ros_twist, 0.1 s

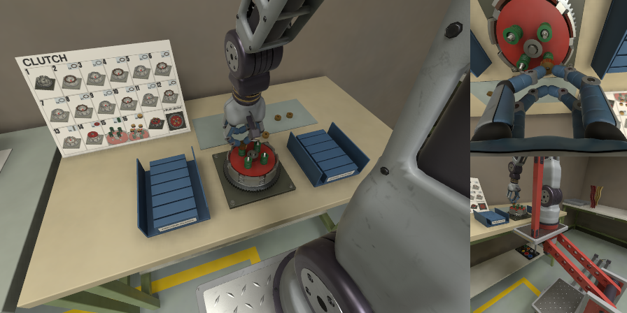R 671 17 986, 22 -2 -97, 7 100 0, 8, tips 18 -11 144, 18 13 145, -18 4 142, -18 -7 143. Base. Head -19 49. Camera 287 165 1374, 62 -21 -76, -32 -95 0

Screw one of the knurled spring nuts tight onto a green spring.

twist: {linear: {x: -0.011, y: -0.025, z: 0.001}, angular: {x: 0.01, y: 0.00, z: -1.43}}
gripper: {position: 0.000}
thumb: {thumb_x: 0.000, thumb_y: -0.011, thumb_z: 0.001}
index: {index_x: 0.000, index_y: 0.014, index_z: 0.006}
middle: {middle_x: 0.000, middle_y: 0.011, middle_z: 0.007}
ring: {ring_x: 0.000, ring_y: -0.011, ring_z: 0.006}
cmd_vel: {linear: {x: 0.000, y: 0.000}, angular: {z: 0.00}}
head: {pan: 0.00, tilt: 0.00}
